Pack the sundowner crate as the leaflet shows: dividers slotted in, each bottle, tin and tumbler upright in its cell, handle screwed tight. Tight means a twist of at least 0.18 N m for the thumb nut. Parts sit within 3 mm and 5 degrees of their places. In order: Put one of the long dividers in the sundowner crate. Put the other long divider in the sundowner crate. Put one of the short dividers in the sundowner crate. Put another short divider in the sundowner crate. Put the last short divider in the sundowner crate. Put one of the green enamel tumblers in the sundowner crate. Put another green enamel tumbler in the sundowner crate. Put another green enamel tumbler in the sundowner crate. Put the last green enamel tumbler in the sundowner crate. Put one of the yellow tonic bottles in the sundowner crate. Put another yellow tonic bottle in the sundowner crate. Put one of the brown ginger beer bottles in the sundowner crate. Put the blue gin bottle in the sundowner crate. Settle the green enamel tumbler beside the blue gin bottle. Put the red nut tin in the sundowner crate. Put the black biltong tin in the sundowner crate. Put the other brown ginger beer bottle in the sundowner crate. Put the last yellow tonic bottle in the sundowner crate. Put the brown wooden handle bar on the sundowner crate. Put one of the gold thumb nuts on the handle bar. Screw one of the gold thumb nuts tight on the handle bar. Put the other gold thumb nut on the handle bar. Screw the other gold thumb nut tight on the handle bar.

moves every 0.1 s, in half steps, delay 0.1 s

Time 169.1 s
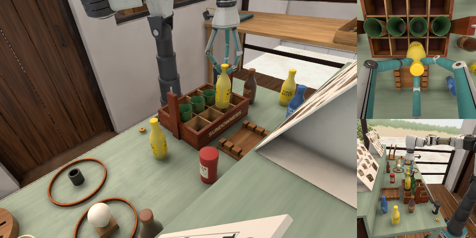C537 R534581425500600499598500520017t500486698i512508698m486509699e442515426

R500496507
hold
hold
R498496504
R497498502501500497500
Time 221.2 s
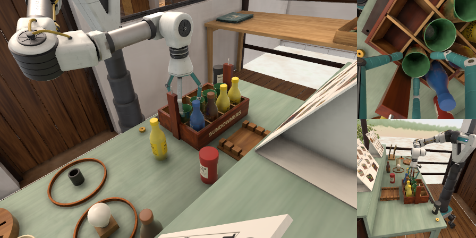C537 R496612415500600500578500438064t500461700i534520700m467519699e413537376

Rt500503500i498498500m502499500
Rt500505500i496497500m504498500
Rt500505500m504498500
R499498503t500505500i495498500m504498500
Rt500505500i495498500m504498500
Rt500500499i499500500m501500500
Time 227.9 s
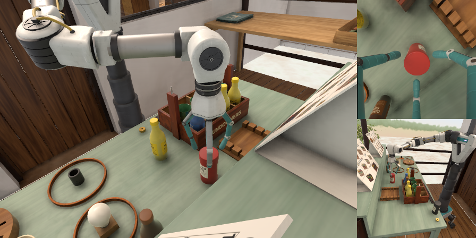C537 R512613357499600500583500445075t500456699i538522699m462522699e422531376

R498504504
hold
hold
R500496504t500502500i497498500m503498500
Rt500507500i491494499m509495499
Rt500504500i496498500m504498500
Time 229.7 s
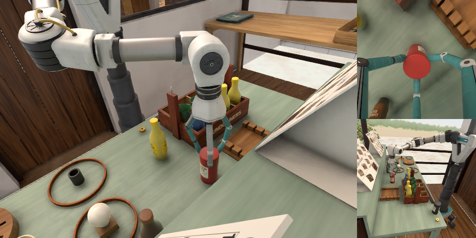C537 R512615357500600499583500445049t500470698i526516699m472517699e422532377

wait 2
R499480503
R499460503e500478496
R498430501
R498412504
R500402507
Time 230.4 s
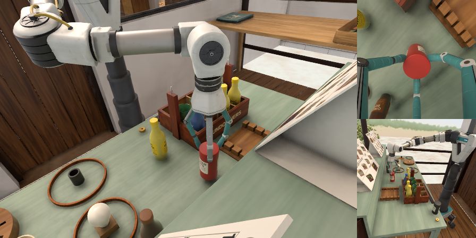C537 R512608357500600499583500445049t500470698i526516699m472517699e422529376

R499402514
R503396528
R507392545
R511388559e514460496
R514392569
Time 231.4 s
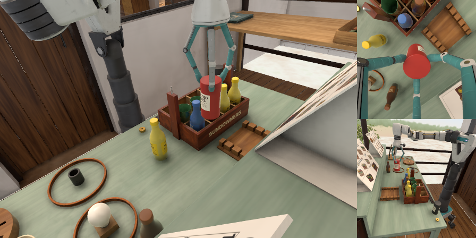C537 R516565379500600499583499445049t500471698i526516699m472517699e426513374

R506472625e523460507
R507488630
R505494631
R505496631
R503498632e544502522
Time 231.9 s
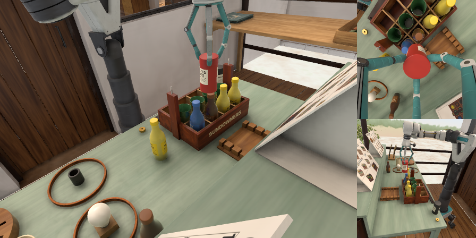C537 R518561406500600499583500445049t500471698i526516699m472517699e433506376

R505502631
R505508626t500524494i464481486m536479486
R507512618
R506520609
R507526599
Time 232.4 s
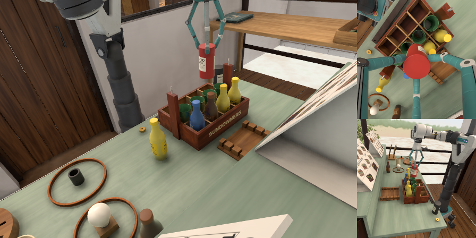C537 R519562431500600499583500445049t500470698i526516699m472517699e444507382

R509532591
R510538585
R512544584502500499500m537480486
R510546585
R510548581
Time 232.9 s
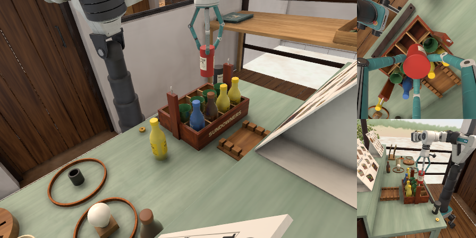C537 R521571452500600500583500445049t500470698i526516699m472517699e455512391

R506550567
R506548548e516522526
R502548529
R501546516
R497548511
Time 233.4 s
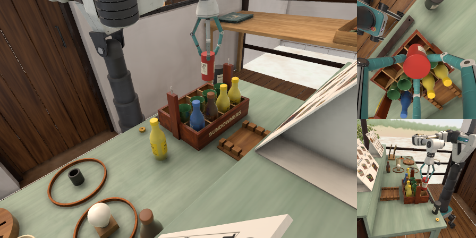C537 R523581463500600500583500445049t500471698i526516699m472517699e460517398

R500544507
R500538507
R499528506
R498514504
hold
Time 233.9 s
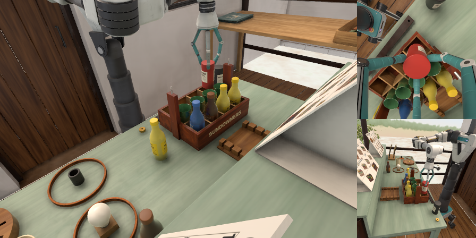C537 R523591465500600500583500445049t500471698i526516699m472517699e460523399

R499500503
hold
hold
R499500506497500499500t500523494i464482486m537480486
R499504506
R499510506497500499500
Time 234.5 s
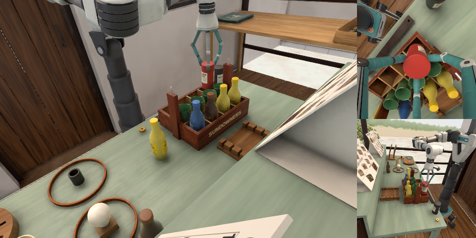C537 R523592465500600500583500445049t500471698i526516699m472517699e460524399

R500516504497500499500
R500520504
R500524504
R499530503
R499536503
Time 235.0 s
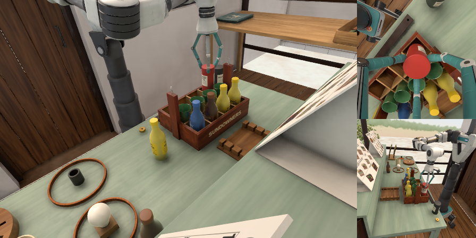C537 R523596465500600498583499445049t500471698i526516699m472517699e460526401

R499542503
R499544503
R499546503
R499546503i463483485
R499538503e497514502
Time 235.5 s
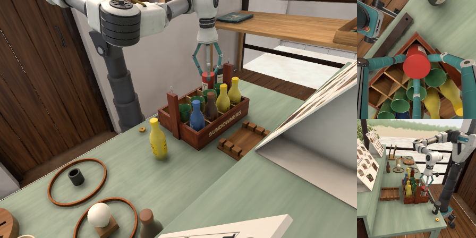C537 R523606465500600498583499445049t500471698i526516699m472517699e459531402

R499528503
R499516503
R499508503
R498504504
Ri464482486m538482486
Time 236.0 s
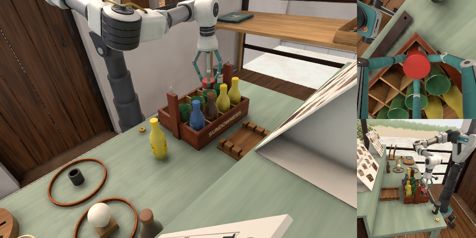C537 R523613465500600498583499445049t500471698i525516699m471517699e459533402

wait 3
R499500503t499517497i472486491m529485491
Rt500506499i490495498m510495498
Rt500499500i501500500m499500500
Rt500499500i501501500m499501500
Rt500498500i501501500m499501500
Rt500498500i501501500m499501500
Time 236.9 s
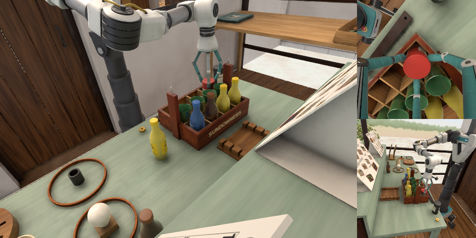C537 R523613465500600498583499445053t500469698i527517699m470518699e459533402

Rt500494500i505503500m496502500
Rt500493500i507503500m494503500
Rt500494501m496501500
hold
hold
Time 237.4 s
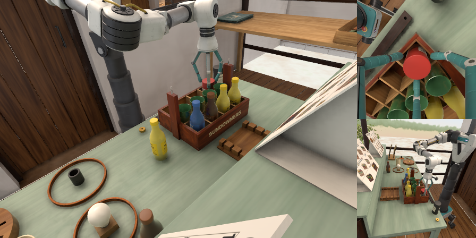C537 R523613465500600498583499445067t500461699i534521699m464521699e459533402

Rt500499500
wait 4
R498500501
hold
hold
hold
R499494503
R499488503
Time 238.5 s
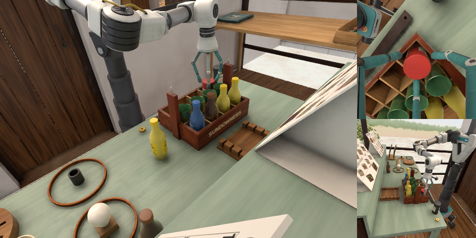C537 R523613465500600498583499445069t500459699i535521699m464521699e458534402

R498480501
R498476501
R498472501
R499470503
R501460509
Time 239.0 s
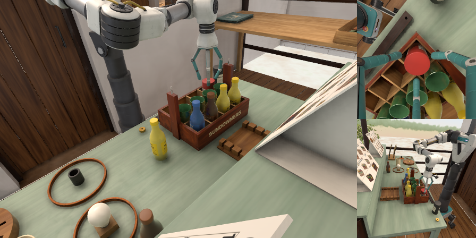C537 R523609465500600498583499445069t500459699i535521699m464521699e459532402

R503450520500502500500t500499500i502500500
R511452540500512500500
R519464561500524500500t500498500m499501500
R526478580501534502500e547498558
R531488589501540502500t500498500i502501500m498501500
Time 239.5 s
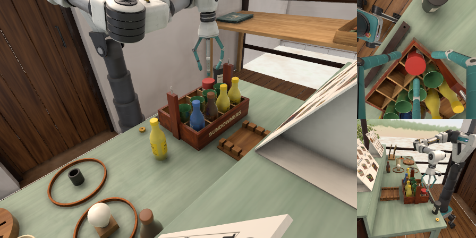C537 R525600472500600498578499437071t500458699i536521699m464521699e463529405

R533492592502544499500
R534494594502544499500m498501500
R536504593502538499500t500499500
R538516589500532500500
R540530584499524498500e530512583
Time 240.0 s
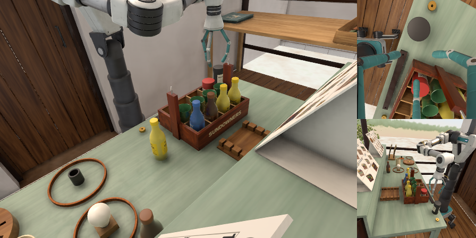C537 R533600492499600500555500417075t500456699i538522699m462522699e473531422

R537540576499520498500
R529546555501512497500
R516548534501508497500
R507546515
R504542507
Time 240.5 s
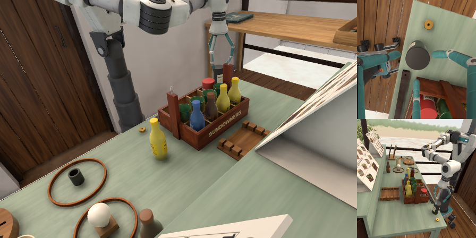C537 R540609505499600499545500410075t500456699i538522699m462522699e478534437

R501536502
R499528503
hold
R498504501500500500500
R498500501
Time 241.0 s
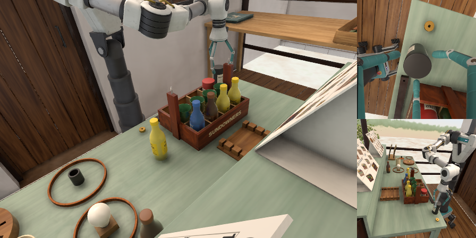C537 R540616505500600500545500410075t500456699i538522699m462522699e477538439

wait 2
R501494502t500502500i499500500m502499500
R504492502t500505500i494497500m507496500
R504492502t500502500i498499500m502499500
Rt500505500i496498500m504498500
Rt500505500i496498500m504498500
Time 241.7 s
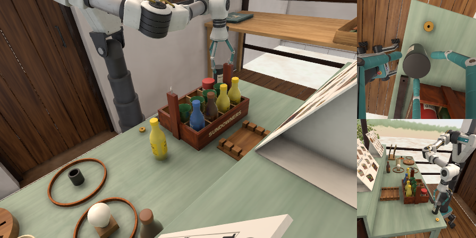C537 R541615505500600500544500410067t500459699i534520699m466520699e477538440

Rm504498500
R499498503t500505500i496498500m504498500
Rt500505500i496498500m504498500
Rt500505500i496498500m504498500
Rt500501500i496497500m499500500
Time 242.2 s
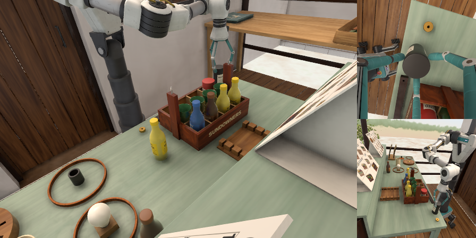C537 R541615505500600500545500410055t500467699i529517699m470517699e477538440

Rt500503499m503497499
Rt500514497i484491496m517490496
Rt500524493i472484490m531483490
Rt500529491i466480487m536480487
Rm535479487
Rt500526492i467479487
Rm534478487
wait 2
R498480501e504486495
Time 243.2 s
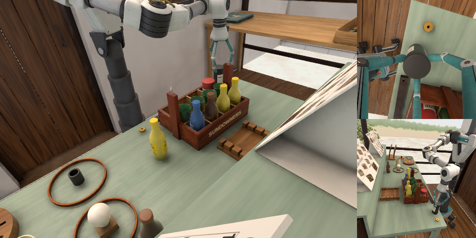C537 R541615505500600500545500410049t500470698i526517699m473517699e477538440

R498462501
R497432499
R494414499
R491402494
R486400485e507454472
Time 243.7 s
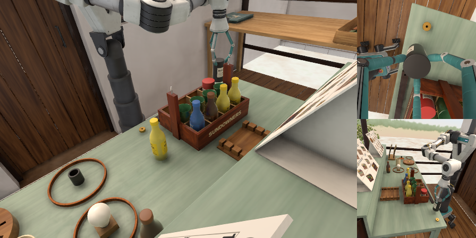C537 R541604505500600500544500410049t500470698i526517699m473517699e478533438

R475404466
R465408447
R454418425e476464416
R447428413e469444399
R441444405
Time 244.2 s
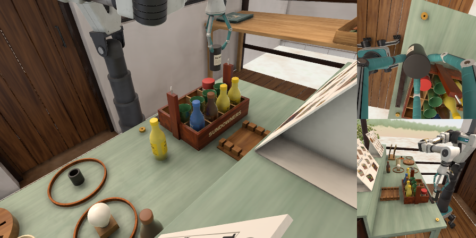C537 R535586496500600500544500410049t500470698i526517699m473517699e477525426

R439458404e450462399
R437476405
R438484407
R439494408
R442496409
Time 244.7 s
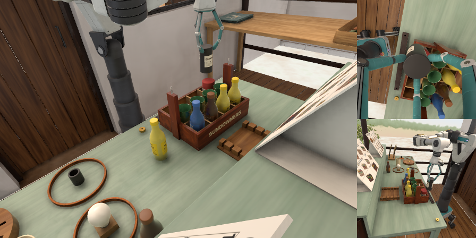C537 R521577472501600500545500410049t500470698i526517699m473517699e465518404

R444502410
R448510415
R462522439
R479534466
R491540489
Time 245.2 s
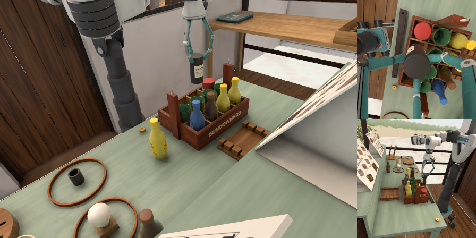C537 R510580454500600500545500410049t500470698i526517699m473517699e449519388

R497542499e488516496
R498542501t500525493i466479486m534477486
R498542501
R498536501
R498528501
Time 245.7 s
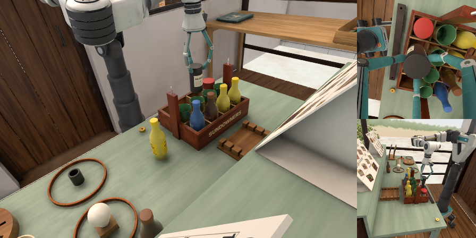C537 R509590453500600500545500410049t500470698i526517699m472517699e447524388

hold
R499504503
hold
Rm535479486
hold
R499498503
R500502504
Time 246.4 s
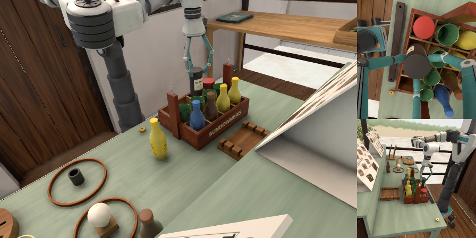C537 R509593452500600500545500410049t500470698i526517699m472517699e446526388

R500506504499500498500i467478486
R500512504
R499518503
R499522503
R498526504
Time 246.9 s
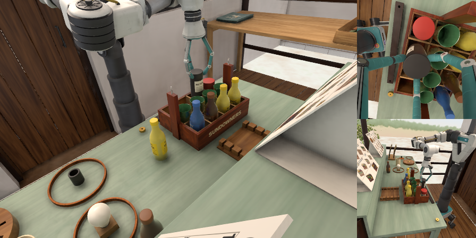C537 R509596453500600499545499410049t500470698i526516699m473517699e446527388

R499530503
R499534503
R499540503
R498544501
R498546501
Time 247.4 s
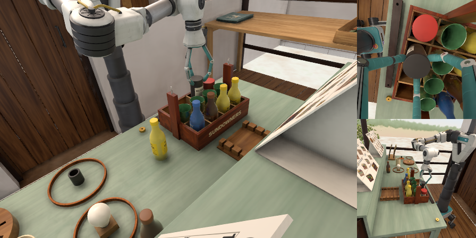C537 R509604453500600499544499410049t500470698i526516699m473517699e445531389

R498546501
R498538504e492516498
R498528504
R500516504
R500508504
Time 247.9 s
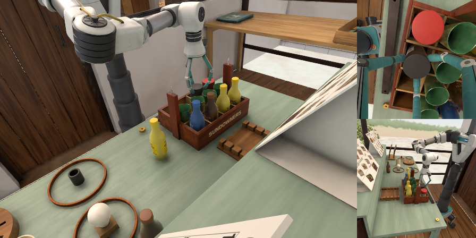C537 R509613453500600499545499410049t500470698i526516699m473517699e444535390

hold
R498502504
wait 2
Rt500513497i483489495m518489495
Rt500499500i500500501m500500501
Ri501500500m499500500
Rt500499500i501501500m499501500
Rt500499500i501501499m499501499
Rt500497500i501501500m498501500
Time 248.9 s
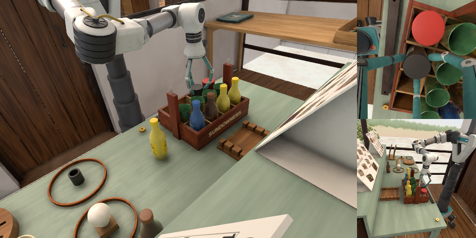C537 R509613453501600499545499410054t500468698i528518699m470518699e444536390

Rt500492500i507503500m494503500
Rt500493501m495502501
Ri505502500
hold
hold
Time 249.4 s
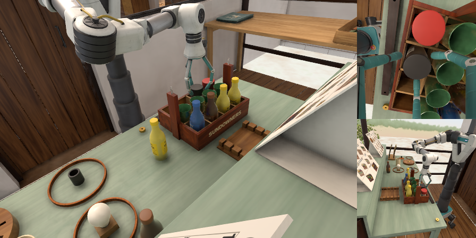C537 R509614453501600499545499410069t500460699i535521699m465521700e444536390

hold
R498494501
R498490501
R499480503
R499474503
R499470503
R499468503
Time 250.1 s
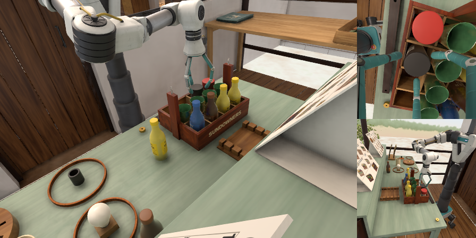C537 R509610453501600499544499410069t500460699i535521699m465521700e444535390

R500454500
R499438498
R498426497e501458486
R500420488m501499500
R499426461500498500500t500505500i494496500m506496499
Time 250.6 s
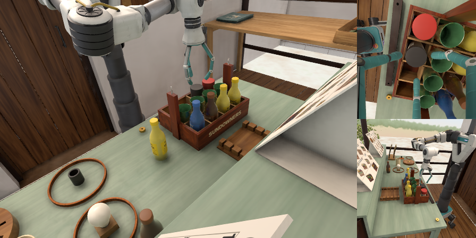C537 R509599452501600499545499410069t500460699i535521699m465521700e445530388

R500434432501496502500t500502500i499499500m502498500
R497444403501494502500t500504500i496497500m504497500
R497452392501494502500t500501500i500500501m500500501
R497456384500492500500t500505499i494496499m506497499
R499456383498492501500t500502500i499499500m501500500
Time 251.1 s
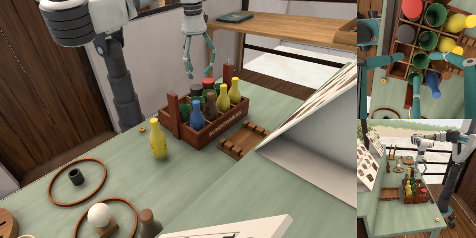C537 R509586434500600500548500412059t500464699i532518700m469518700e437521380

R495460381498492501500t500504500i495497499m505497499
R491466381498494501500t500499501i501501501m499501501e443468469
R482474379498494501500m499501500
R475482379498494501500
R468492379500492500500
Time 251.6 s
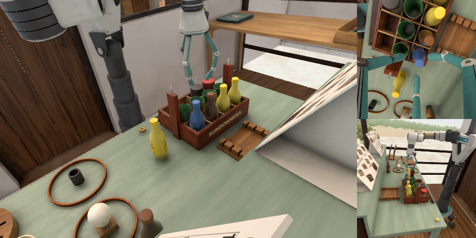C537 R507579407500600500552500415055t500466700i529517700m471517700e424514373

R462498378500492500500t500501500
R459504380500492500500
R457506383498492501500m500499500
R458508385497494499500e443490488
R459508384497494499500i499500500
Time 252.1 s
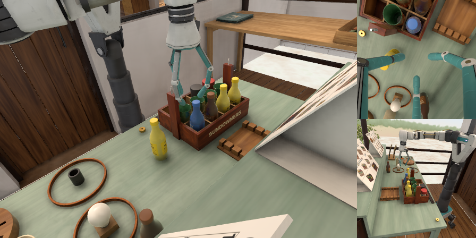C537 R499579379500600500558501418055t500467700i529517700m471517699e410513369

R461506383497494499500m501500500
R462506385498492501500
R461506383498492501500
R460506381500492500500t500501500i500499500
R458506382499492498500
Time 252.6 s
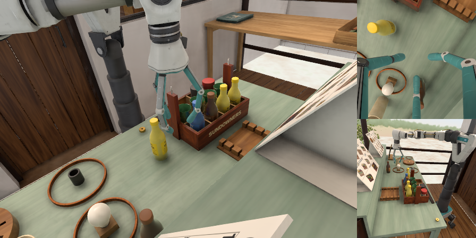C537 R490582353500600500562500421054t500467700i529517700m471517699e400511367

R458506382499494498500e489494497
R461508383497494499500
R466512387498494501500
R468518398
R468522409
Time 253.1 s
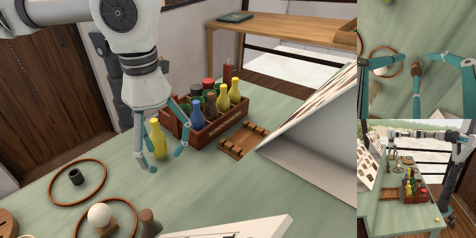C537 R482584326500600501566501425053t500467700i529516700m471517699e398511367

R467526415
R470532420
R475538433
R482542448497500499500
R490542469
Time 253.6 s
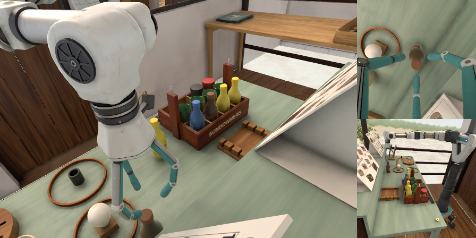C537 R476592308500600501566501425053t500467700i529516700m471517699e405513368

R493542485
R497542499e520514506
R498540501
R499530503
R499522506
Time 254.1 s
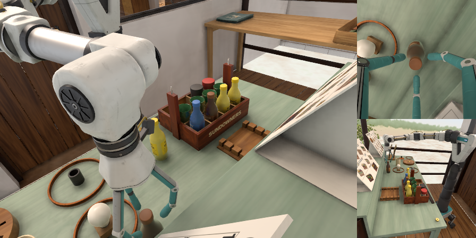C537 R475602304500600500566500425053t500467700i529516700m471517699e408516369

R499512506
hold
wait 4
R499494506
R497494507
hold
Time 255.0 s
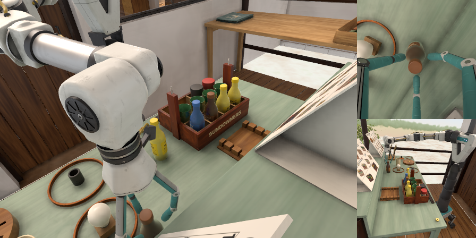C537 R475604304500600500566500425053t500467700i529516700m471517699e409518369

R497494507
hold
hold
R500498507t500502500i497499500m502499500
R501498509t500505499i493497499m506497499
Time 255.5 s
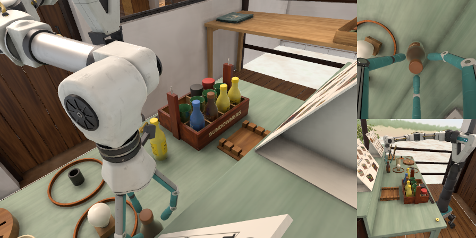C537 R475604305500600500566500425053t500467700i529516700m471517699e408517369

Rt500516496i481489494m518489495
Rt500504500i497498500m502498500
Rt500502501i499499501m501499501
Rt500500502i501501503m499501503
Rm502499501
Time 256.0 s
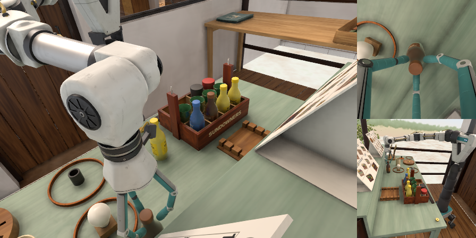C537 R475604305500600500566500425035t500476699i520511699m479512699e408518369

Rt500505500i497498500m503498500
Rt500505500i496498500m504498500
Rt500505500i496498500m504498500
Rt500501500i496498500m504498500
Rt500499500i496497500m504498500
